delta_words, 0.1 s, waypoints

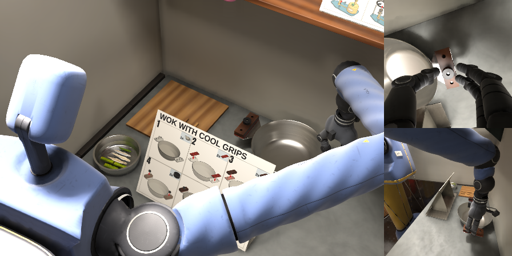R 438 1427 1194, 0 100 0, 59 0 -81, 36, tips 0 -30 177, 15 28 178, -15 28 179. Base. Camera 1549, -1 73 68, 100 1 0

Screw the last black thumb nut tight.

R left 1 up 1 close 13t500507500i500492500m500492500 B500500500
